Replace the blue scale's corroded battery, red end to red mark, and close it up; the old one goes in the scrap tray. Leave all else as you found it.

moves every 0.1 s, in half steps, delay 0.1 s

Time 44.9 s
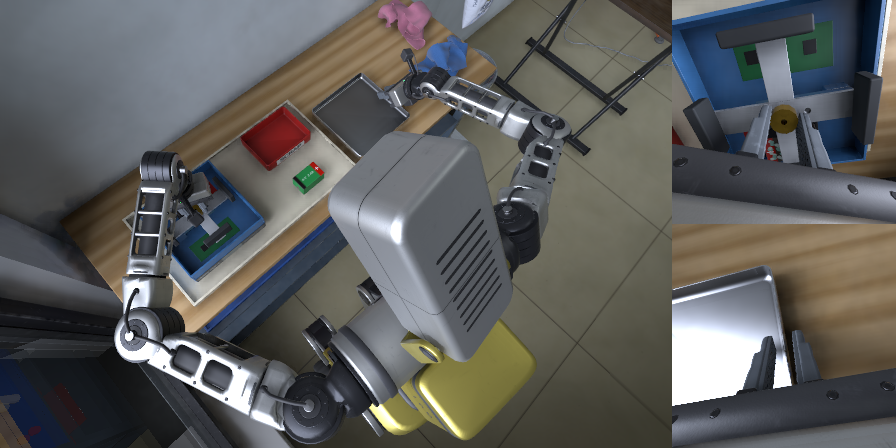C571 R553731432455577546572500570035e629672359 L434713325500600500407500464027e437667254

L502500501500500500490
L502500501500500500490
R502500501
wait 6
R500502500
hold
hold
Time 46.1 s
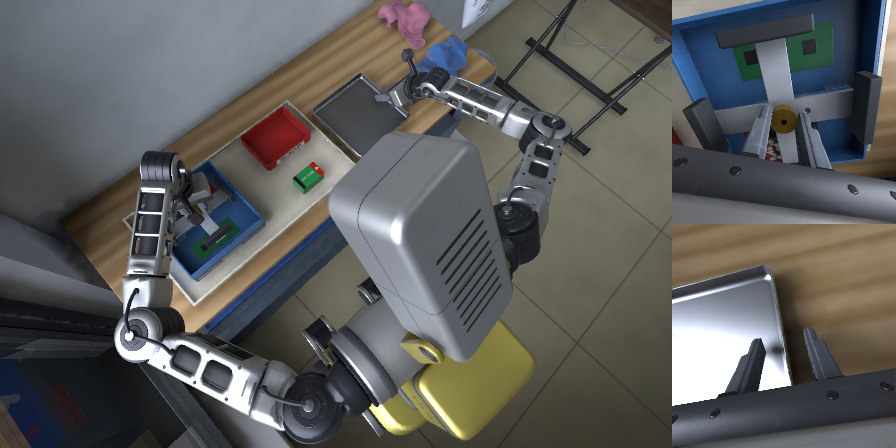C571 R553731432455577545571500570044e629672359 L434713325500600500407500464027e437667254

hold
R500470500 L502500501500452500500
R495442496500500500506 L502500501500404500500
R478434470502500501500 L502500501500388500500
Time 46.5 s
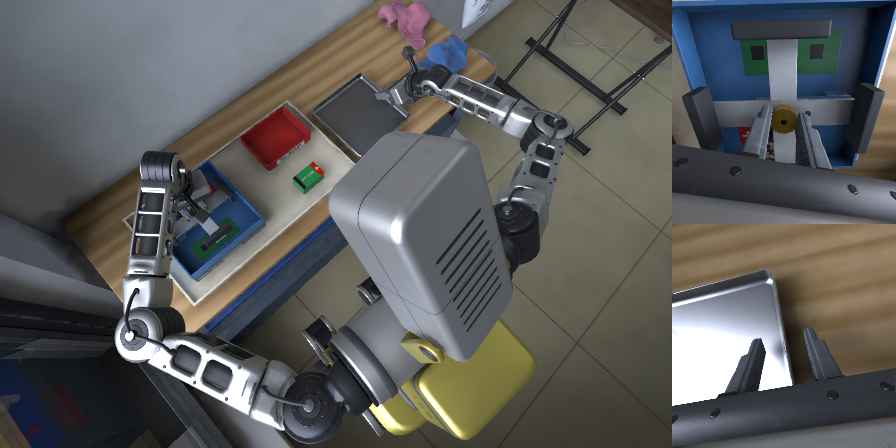C571 R553727432455577546571500570046e630672359 L434713325500600500419500442027e437667254

R460442444502500501509 L500500500500386500500
R443452423503500503500 L500500500500386500500e504516500
R434460408503500503509 L500500500500386500500
R430464404503500503500 L501500498500386500500
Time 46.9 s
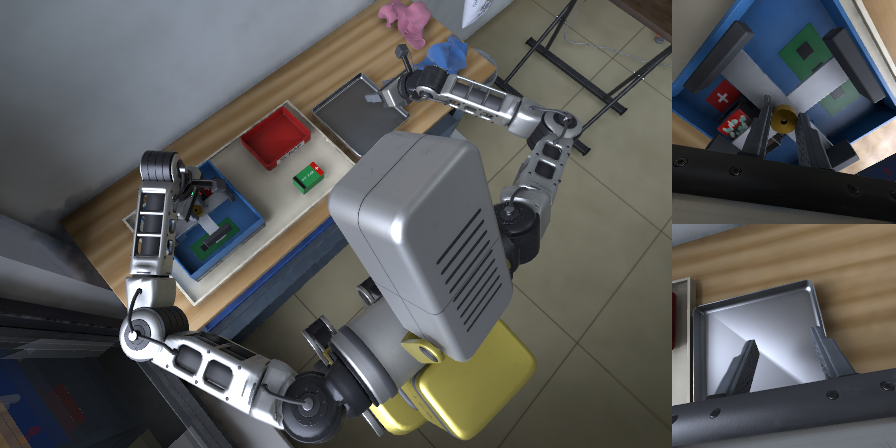C571 R543715418454575547572500570068e632668359 L434713325500600500492500400027e438669254

R430466404503500503510 L501500498500386500500
R430466404503500503500 L501500498500386500500
R430464404503500503509 L501500498500386500500
R430464404503500503500e438520524 L501500498500386500500
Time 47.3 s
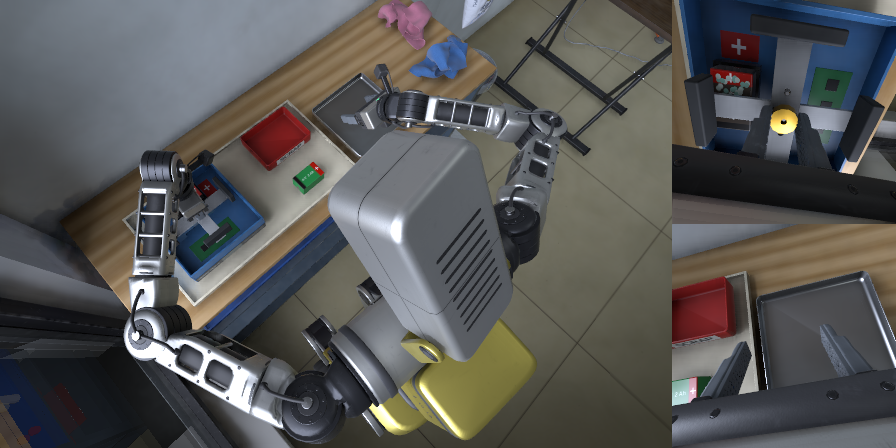C571 R527707397452573549572500570087e626671361 L434713325500600500571500430027e439671255

R430464404503500503509 L501500498500386500500e500502500
R430464404503500503500 L502500496500386500500
R432466403503500503509 L502500496500388500500
R432466403503500503500 L502500496500388500500e499500502
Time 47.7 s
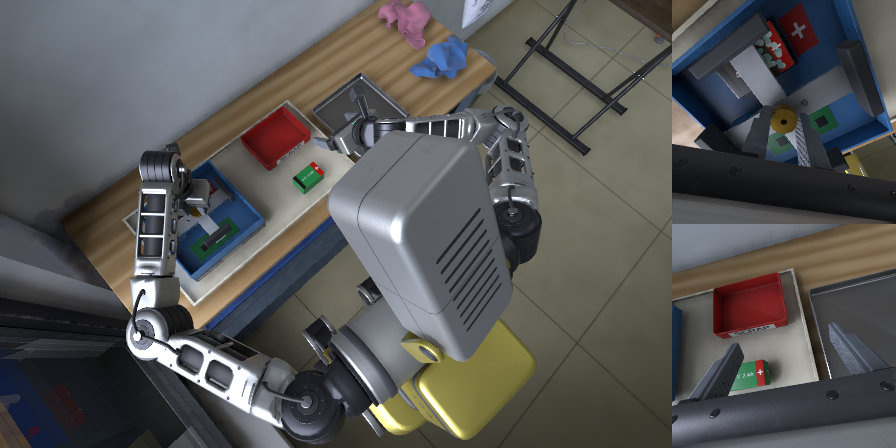C571 R511699375450570551572500569105e609676367 L434713325500600500600500509027e439672255

R434464408505500504505 L503500497500386500500e496492498
R445470424e397494499 L503500497500386500500
R460478444e425474501 L503498497500388500500
R478490470502500501500e462478500 L503498497498388499500e498498499
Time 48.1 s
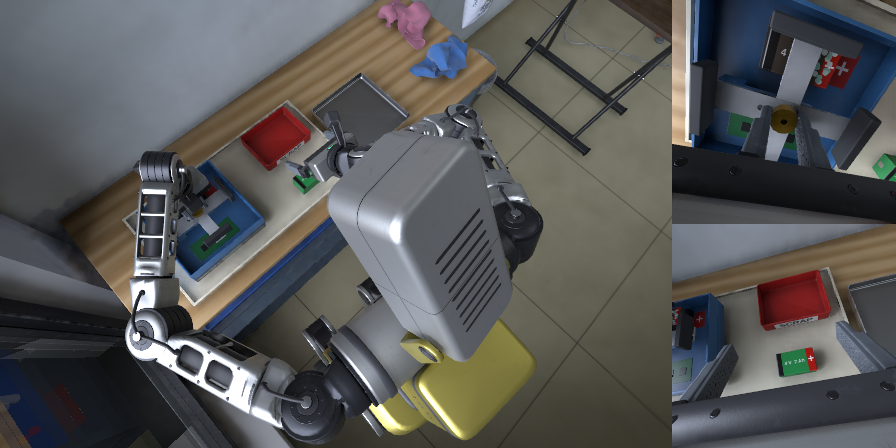C571 R498692357449568553572500569110e584678368 L434713325500600500558500582027e439672255

R493496490 L503498497498386499500
L503498497500386500500
L503498499501388498500
L504498500501388498500e497492501
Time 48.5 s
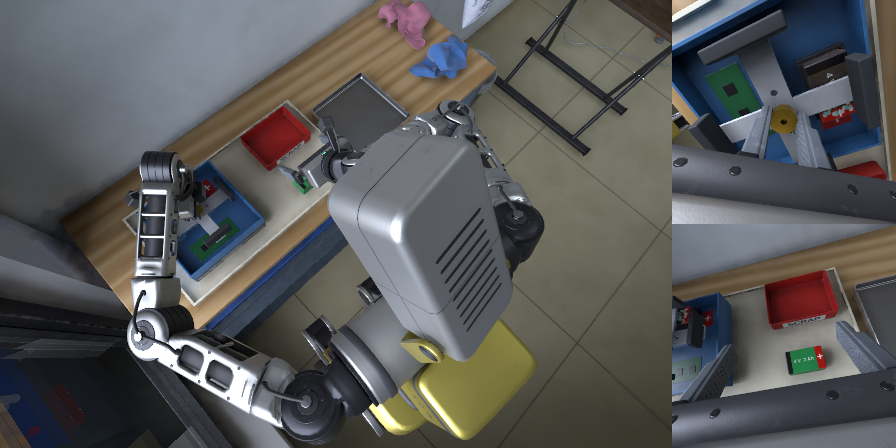C571 R496691355449567554572500569110e579675368 L434713325499600500475500597027e439673255

L504498500501386498500
L503498499501386498500
L503498499501394498500
L503498499501436498500
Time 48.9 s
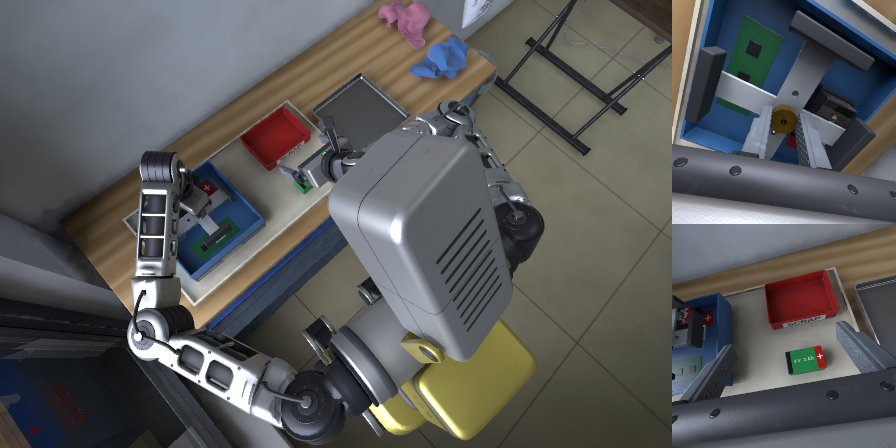C571 R496691355449567553572500569110e579676368 L434713325500600500410500544027e439673255

L502498501501478498500
hold
hold
L502498501501502498514
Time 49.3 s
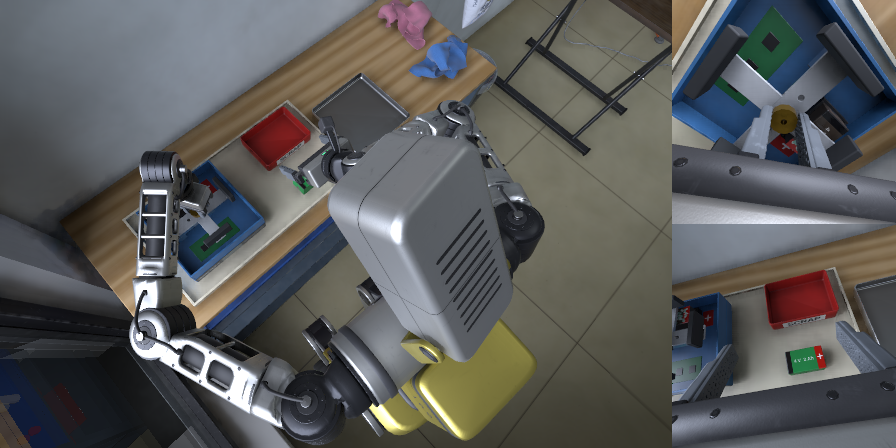C571 R496691355449567553572500569110e579676368 L434713325500600500403500526027e440674255

L502498501500502500512
L501500498500500500500
hold
L500500500501508498500
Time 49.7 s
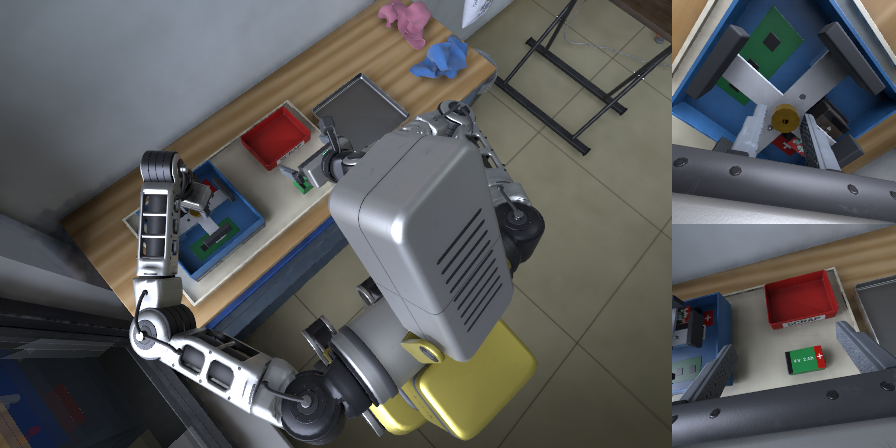C571 R496691355449567553572500569110e579676368 L434712325500600500404500526039e440674255

L500500500500550500500
L500500500500594500500
L500500500500612500500
L500500500500616500500
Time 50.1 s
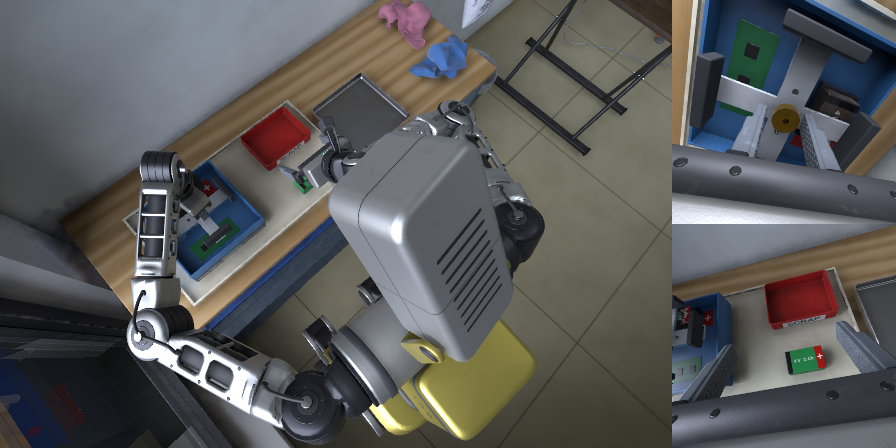C571 R496691355449567554572500569110e579676368 L434712325500600500427500568039e439673255

L500500500500616500500
L500500500500616500500
L500500500500618500500
L497500501500616500500
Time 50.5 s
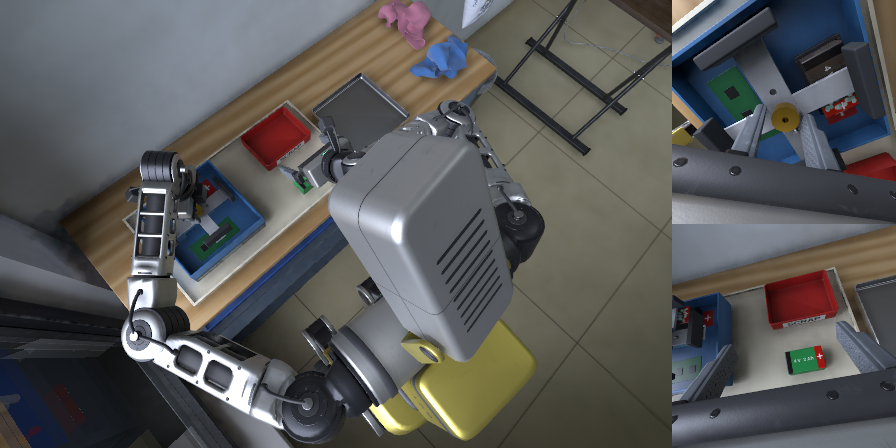C571 R496691355449567554572500569110e579676368 L434713325500600500507500600039e438670254

L500500500500616500500
L500500500500616500500
L500500500500616500500
L500500500501616498500
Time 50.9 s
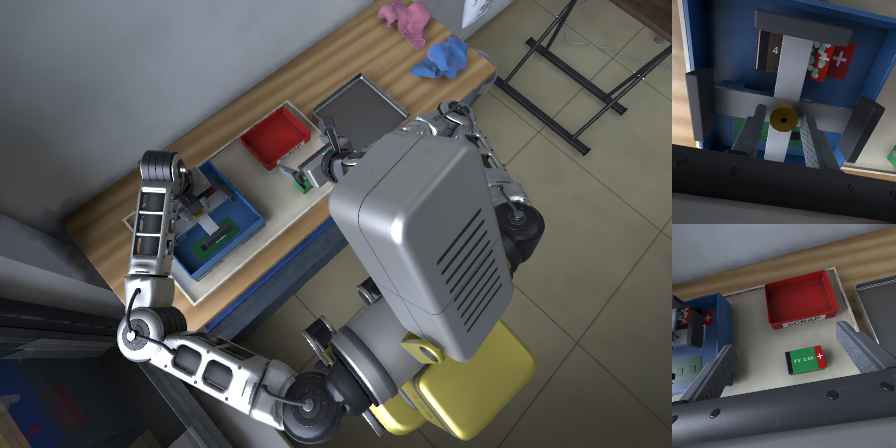C571 R496691355449567554572500569110e579676368 L434713325500600499582501557039e438668254

L500500500501618498500
L500500500502618501500
L500500500502616501500
L500500500500616500500
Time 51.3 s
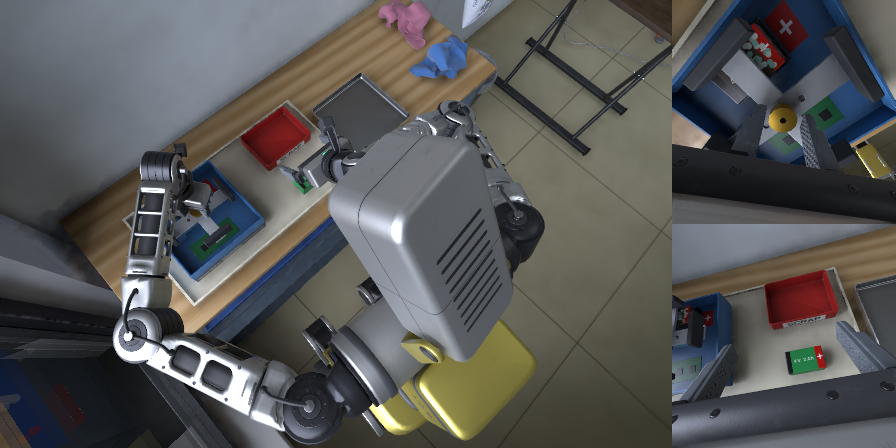C571 R496691355449567553572500569110e579676368 L434713325500600500596500471039e437666253

L500500500500616500500
L500500500500616500500
L500500500500616500500
L500500500500618500500
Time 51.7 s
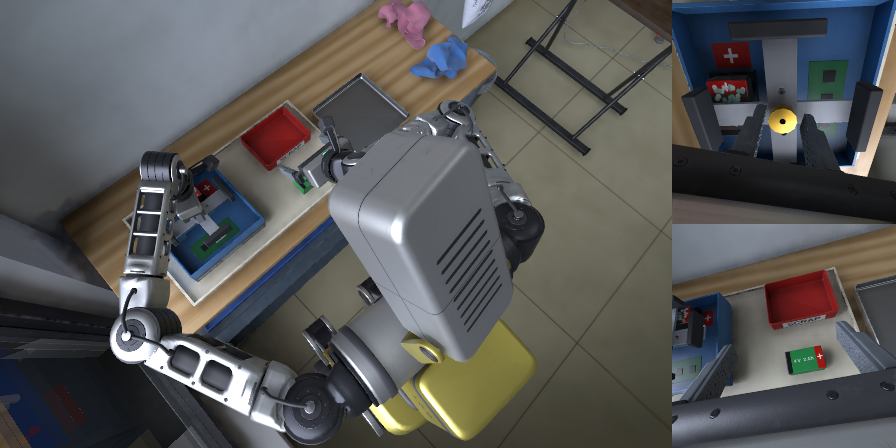C571 R496691355449567554572500569110e579676368 L434713325500600500538500408039e437665253

L500500500500618500500
L500500500500616500500
L500500500500616500500
L500500500500610500500
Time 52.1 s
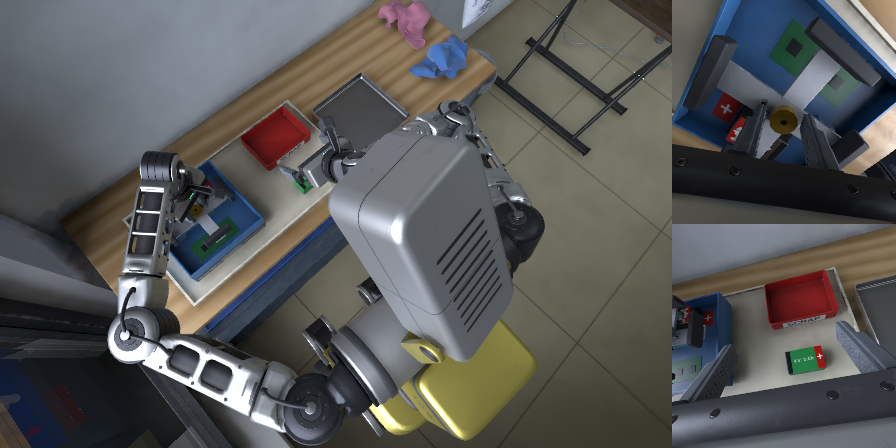C571 R496691355449567554572500569110e579676368 L434713325500600500452500412039e437663253

L500500500500582500500
L500500500500550500461
L498500499500522500500
L498500499500506500500
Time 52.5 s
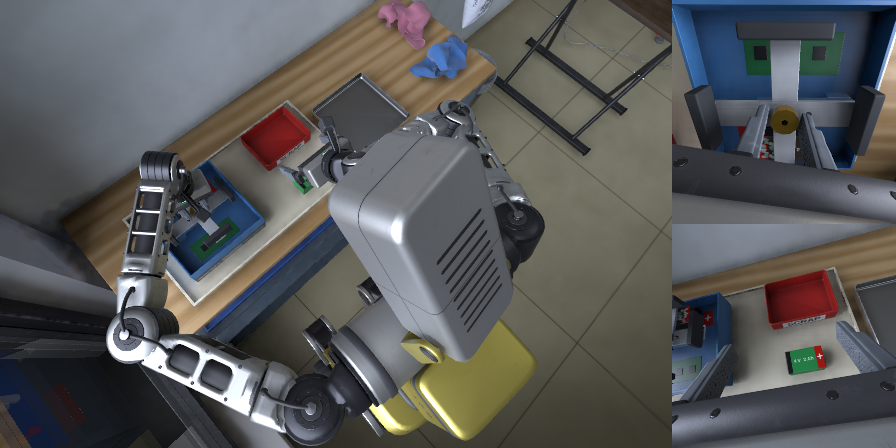C571 R496691355449567553572500569110e579676368 L434713325500600500414500450027e436663253

hold
L500500500500492500500
L500500500500452500500
L500500500500410500500
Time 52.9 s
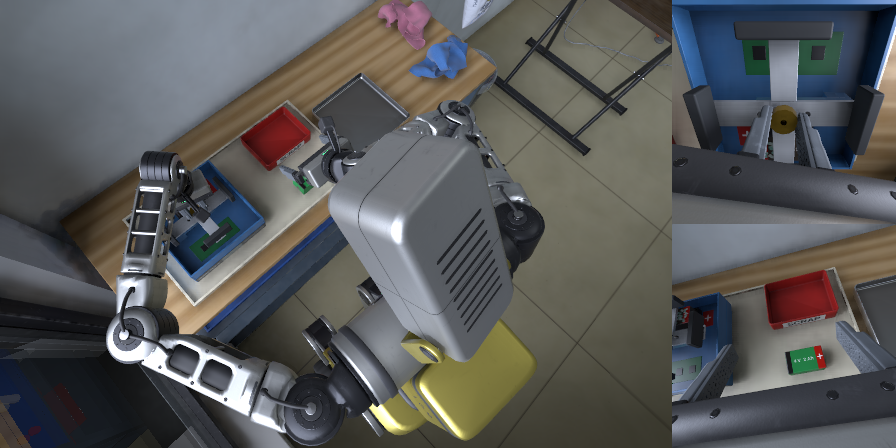C571 R496691355449567554572500569110e579676368 L434713325500600500417500444027e436662253

L500500500500394500500
L500500500500390500500
L500500500500390500500
L500500500500390500500
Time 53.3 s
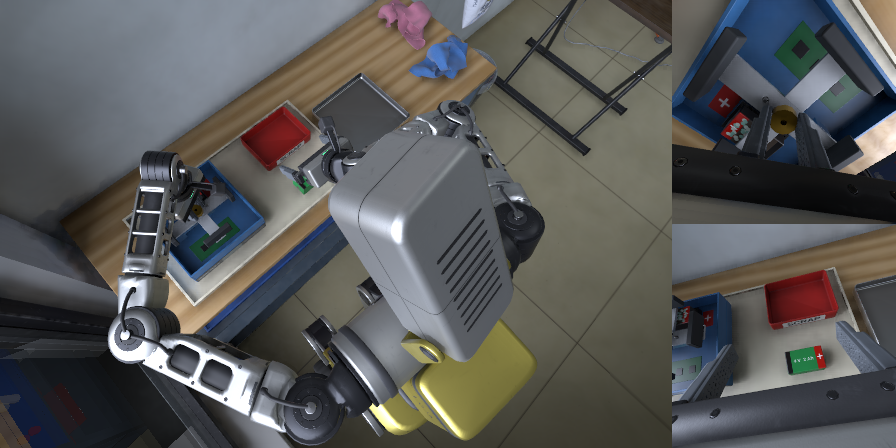C571 R496691355449567553572500569110e579676368 L434713325500600500483500401027e437663253

L498500499500390500500
L499500497500390500500
L499500497500388500500
R501500498 L499500497500388500500
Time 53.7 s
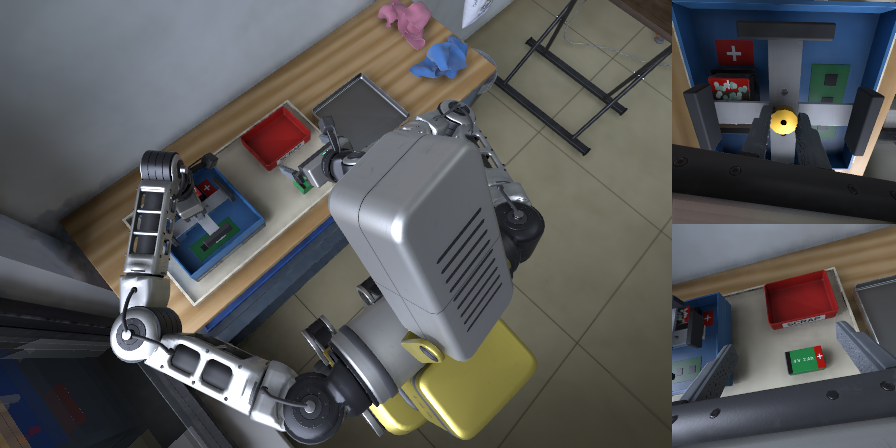C571 R496691355449567553572500569110e579676368 L434713325500600500562500422027e437665253

L499500497500390500500
L502500496500390500500
L502500496500390500500
L502500496500390500500
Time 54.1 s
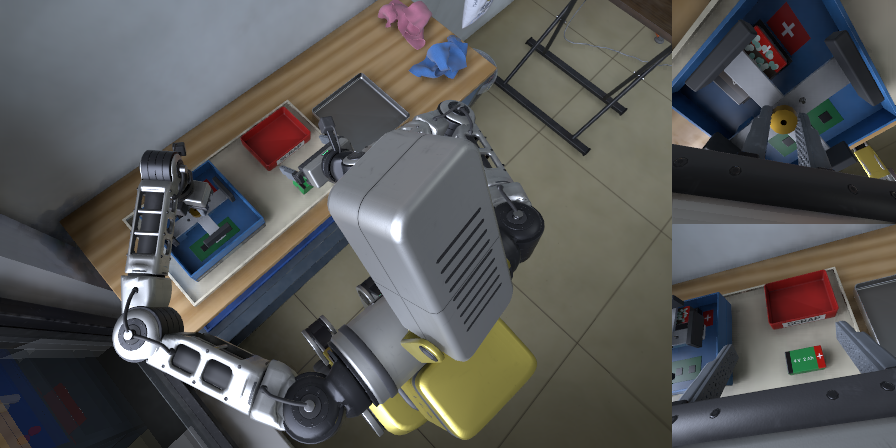C571 R496691355449567553572500569110e579676368 L434713326500600500600500495027e437666254

L502500496500390500500
L502500496498390499500
L503500497499390497500
L503500497501390498500
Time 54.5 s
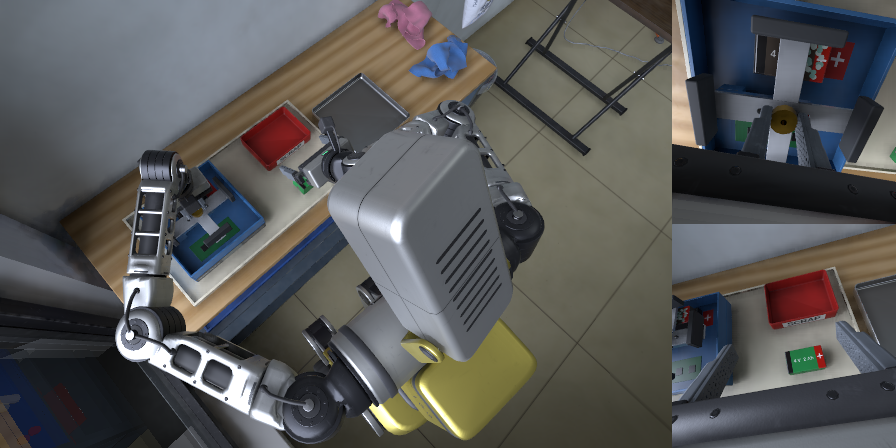C571 R496691355449567553572500569110e579676368 L434713325499600500570500571027e437667254

L503500497501390498500
L503500497501390498500
L505500498501390498500
L505500498501390498500
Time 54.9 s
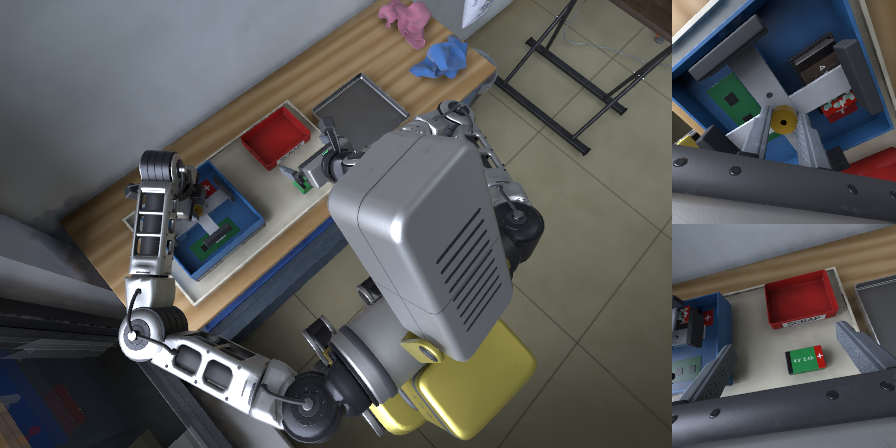C571 R496691355449567553572500569110e579676368 L434712325499600500493500600027e438669254

L504500500501390498500
L504500500501390498500e505518503
L504500500501390498500
L504500500503398499500
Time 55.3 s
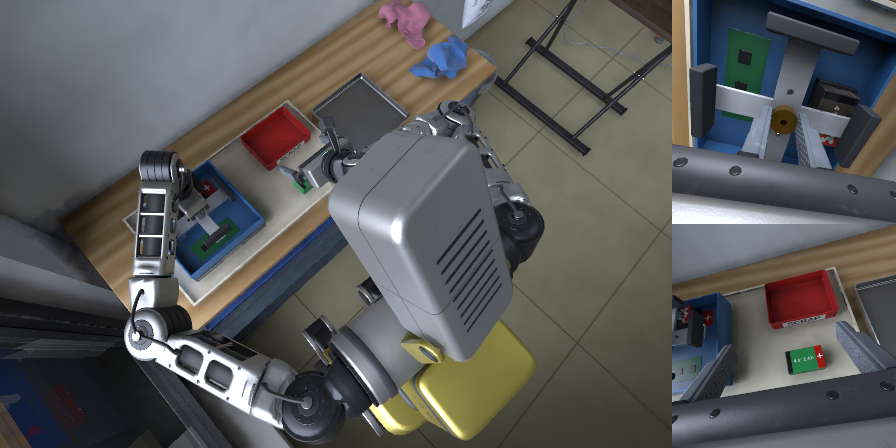C571 R496691355449567553572500569110e579676368 L434712325500600499421500561027e439672255

L504500502502436501500
R500500500 L502500501500478500500
hold
hold
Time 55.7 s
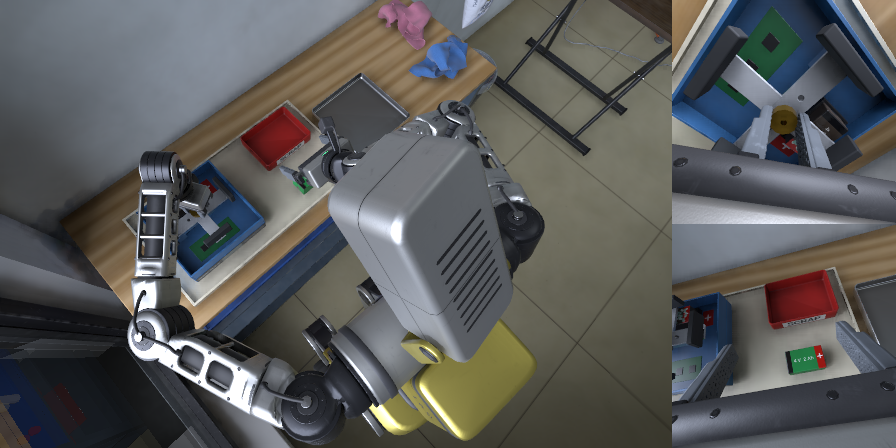C571 R496691355449567554572500569110e579676368 L434712325500600500403500526027e439673255

L502500501500500500515
L502500501500500500512
L502500501
hold
L500500500500528500500
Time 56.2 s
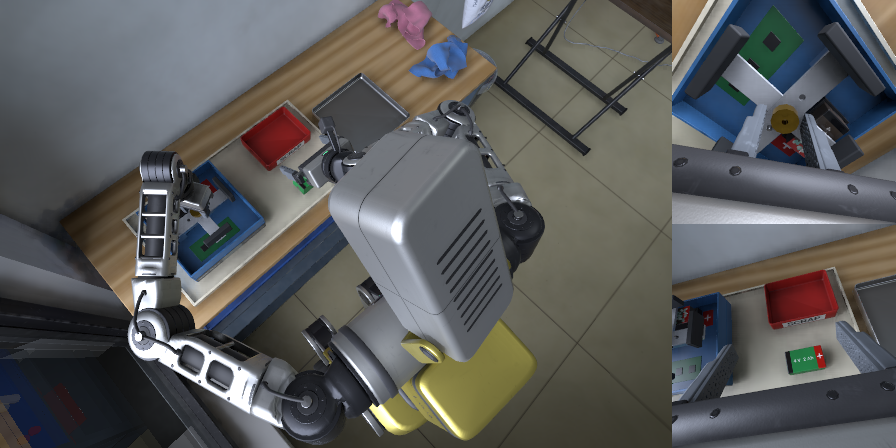C571 R496691355449567554572500569110e579676368 L434712325500600500403500526039e439673255

L500500500500574500500
L500500500500606500500
L500500500500616500500
L500500500500616500500
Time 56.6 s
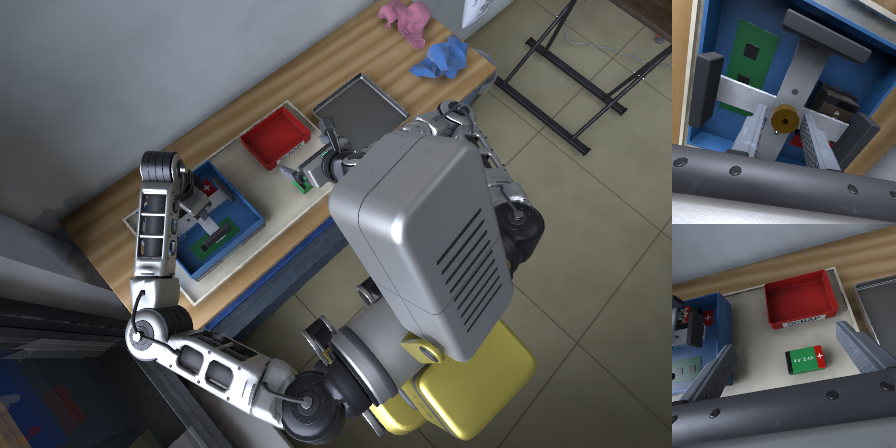C571 R496691355449567553572500569110e579676368 L434712325500600500427500568039e439672255

L500500500500616500500
L500500500500616500500
L498500499500616500500
L498500499500618500500
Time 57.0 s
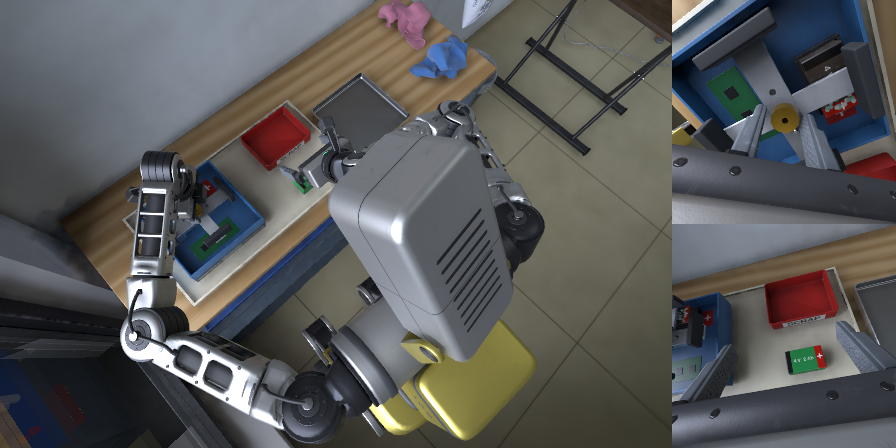C571 R496691355449567553572500569110e579676368 L434713325500600500507500600039e438669254

L500500500500618500500
L502500501500616500500
L500500500500616500500
L500500500500616500500
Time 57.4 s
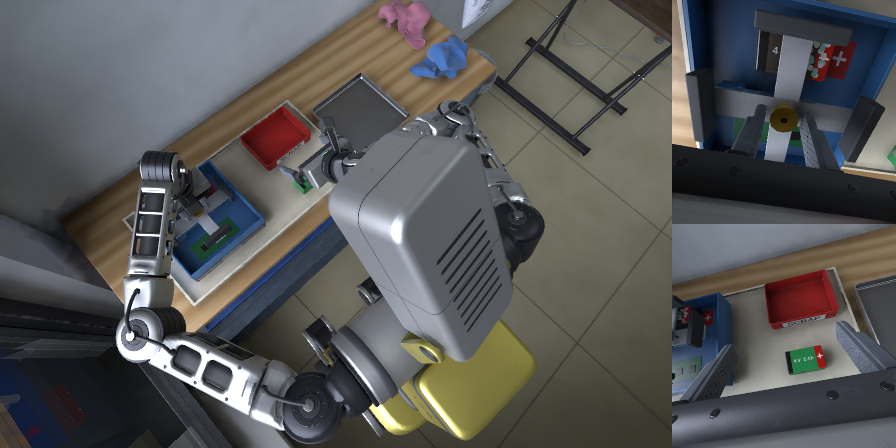C571 R496691355449567554572500569110e579676368 L434713325500600500582500557039e437667254

L500500500500616500500
L500500500500616500500
L500500500500616500500
L500500500500618500500
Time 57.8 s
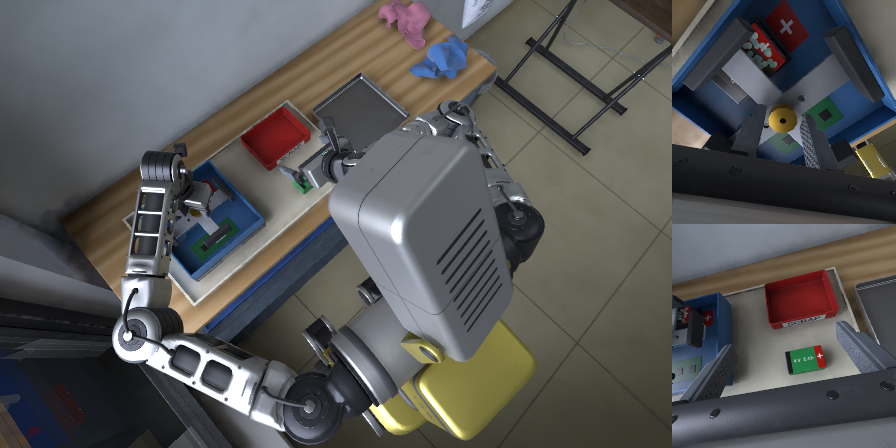C571 R496691355449567553572500569110e579676368 L434713325500600500596500472039e437666253

L500500500500618500500
L500500500500616500500
L500500500500616500500
L499500502500616500500
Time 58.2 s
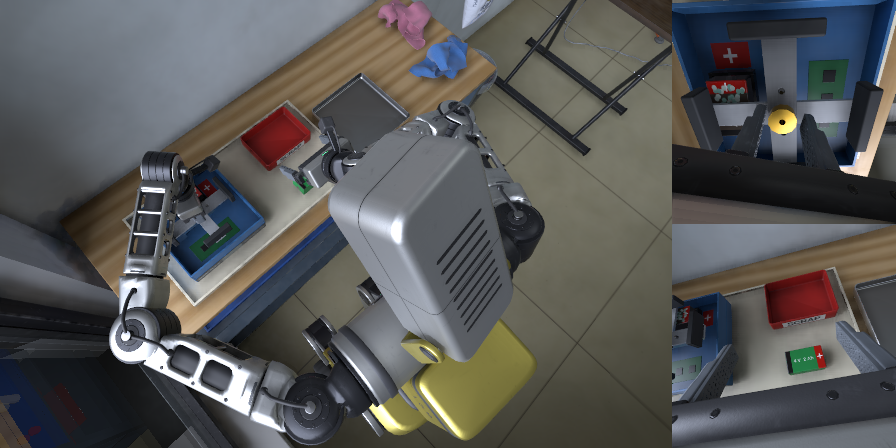C571 R496691355449567554572500569110e579676368 L434713325500600500538500407039e437664253

L500500500500616500500
L500500500498616499500
L500500500500618500500
L500500500500598500500
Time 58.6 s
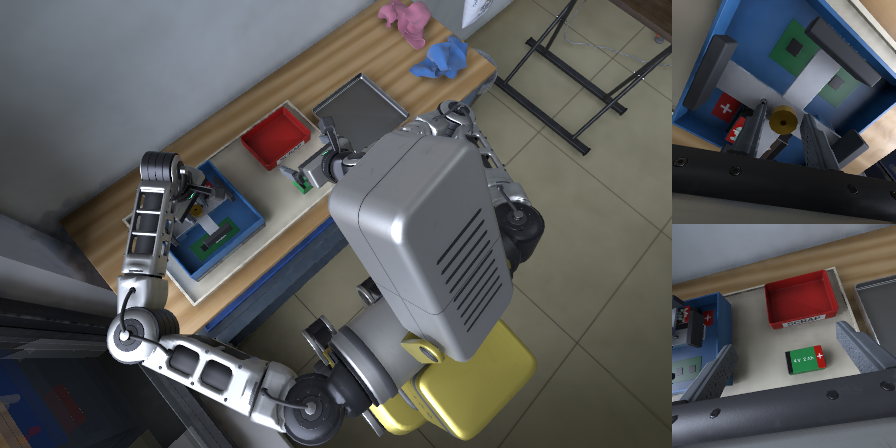C571 R496691355449567554572500569110e579676368 L434713325500600500452500412039e436663253

L498500499500564500500
L500500500500534500461
L500500500500514500500
hold
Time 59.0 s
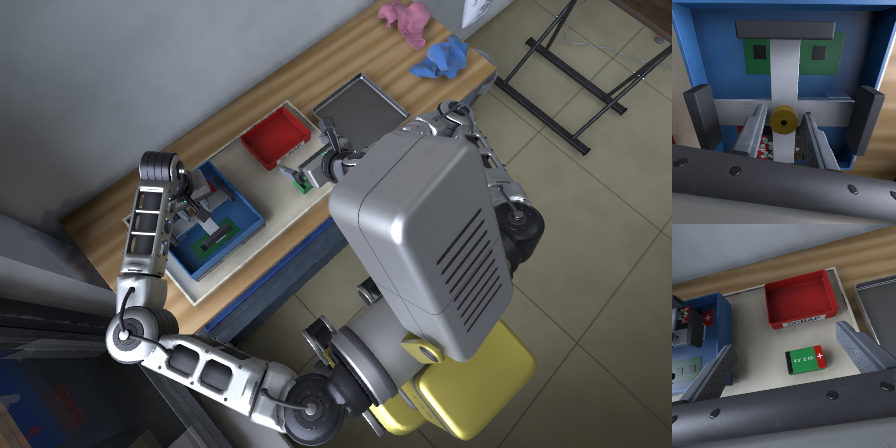C571 R496691355449567553572500569110e579676368 L434713325500600500414500449027e436662253

hold
L500500500500474500500
L500500500500430500500
L500500500500400500500
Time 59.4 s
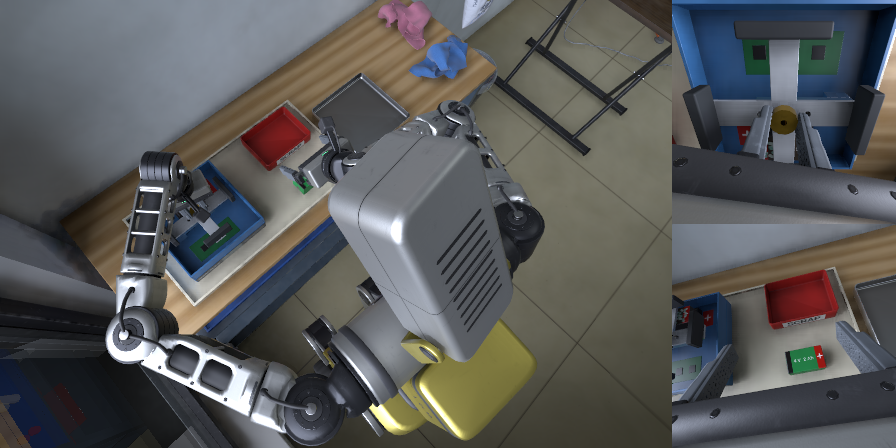C571 R496691355449567553572500569110e579676368 L434713325500600500417500444027e436662253

L500500500500390500500
L500500500500388500500
L500500500500390500500
L500500500500390500500
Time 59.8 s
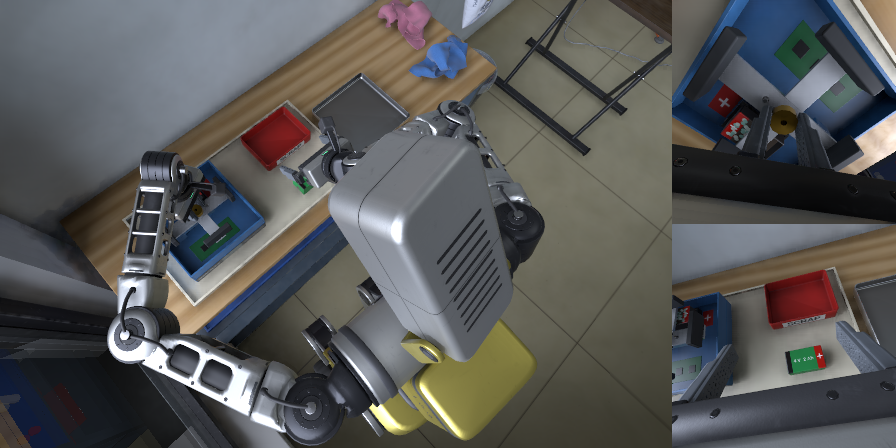C571 R496691355449567553572500569110e579676368 L434713325500600500483500401027e437663253

L501500498500390500500
L501500498500390500500
L501500498500390500500
L501500498500388500500
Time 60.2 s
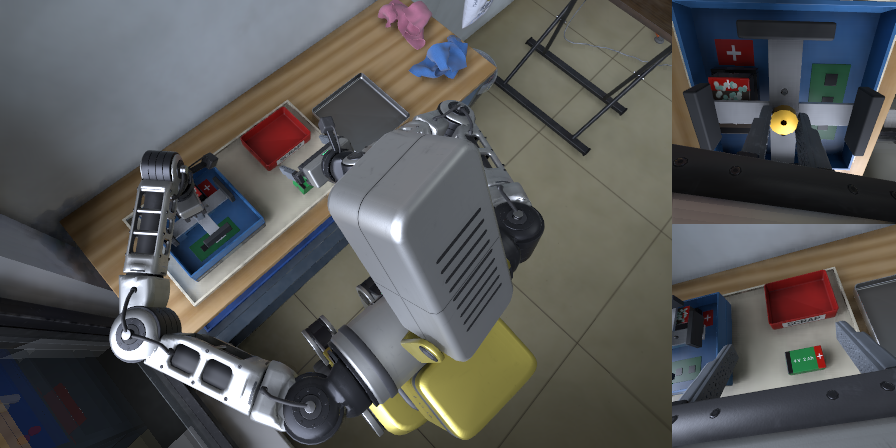C571 R496691355449567553572500569110e579676368 L434713325500600500562500422027e437664253

L501500498500388500500
L501500498500390500500
L502500496500390500500
L502500496500390500500
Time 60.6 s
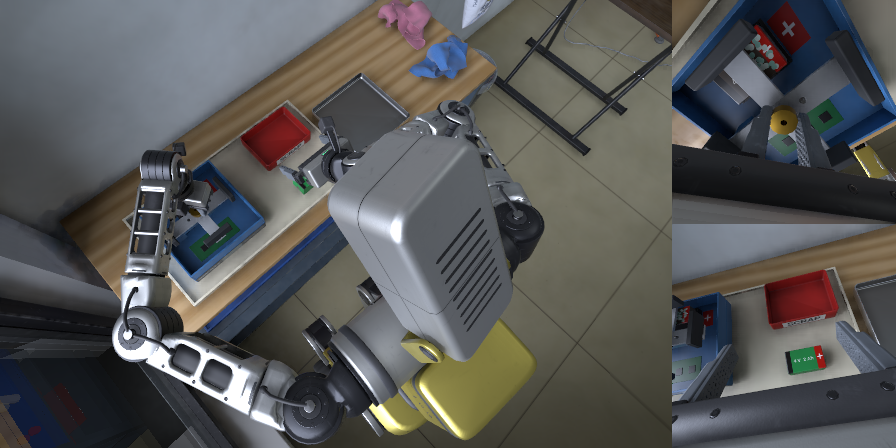C571 R496691355449567553572500569110e579676368 L434713325500600500600500495027e437666254

L502500496500390500500
L503500497500390500500
L503500497501390498500
L503500497501390498500
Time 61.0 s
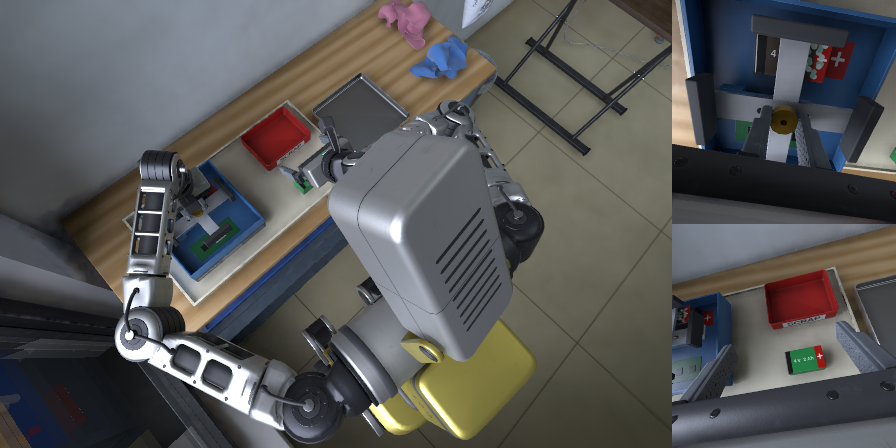C571 R496691355449567553572500569110e579676368 L434713325499600500570500571027e437667254

L503500497500390500500
L503500497501390498500e504516502
L503500499501390498500
L503500499500390500500
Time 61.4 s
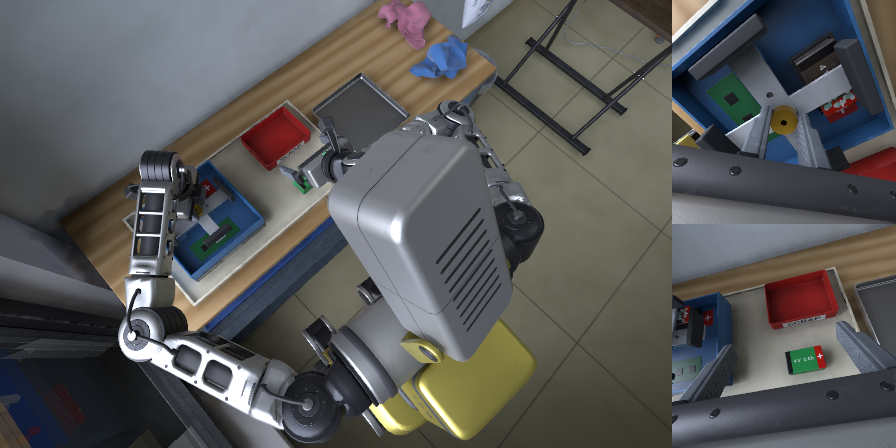C571 R496691355449567553572500569110e579676368 L434713325500600500493500600027e438669254

L504500500500390500500
L504500500500390500500
L503500499500390500500
L503500499500414500500
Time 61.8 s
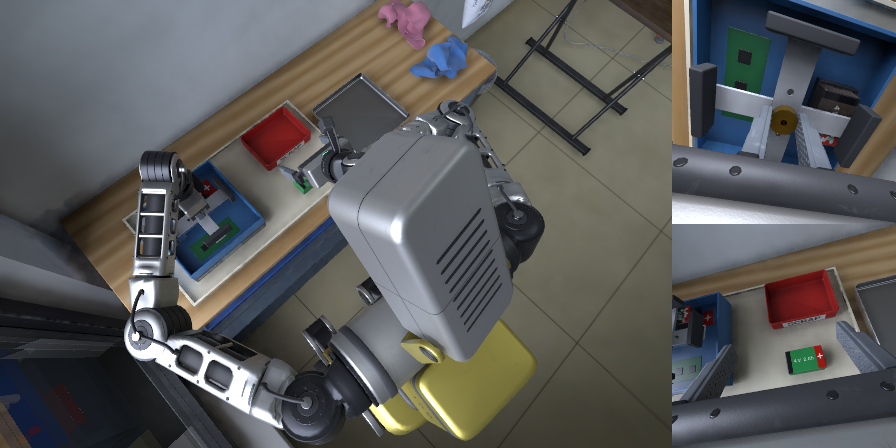C571 R496691355449567553572500569110e579676368 L434713325500600500421500561027e439672255

L502500501500460500500
hold
hold
L502500501500500500515
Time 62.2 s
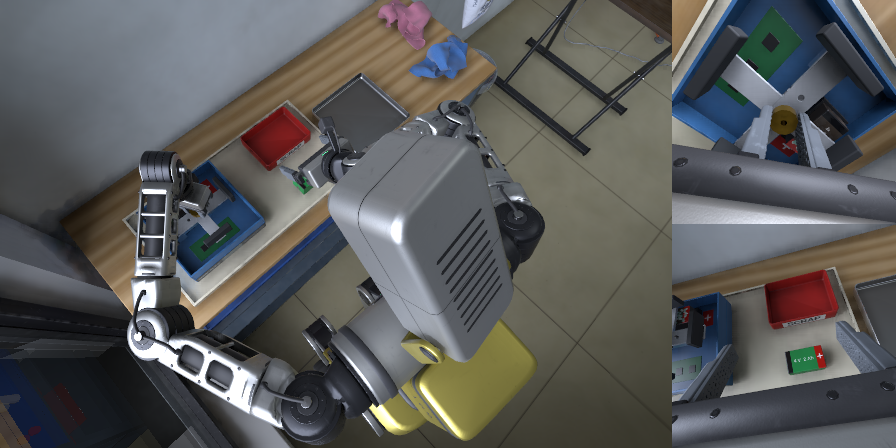C571 R496691354449567554572500569110e579676368 L434712325500600500404500526027e439673255

L502500501500500500512
hold
hold
L500500500500508500500
